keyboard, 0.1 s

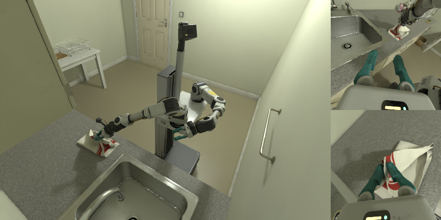R -396 813 670, -82 55 -16, -19 0 98, 3. L 83 724 627, -93 35 -13, -16 -4 99, 36. Camera 1837, 2 65 76, 100 -3 0

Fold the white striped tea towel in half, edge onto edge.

-
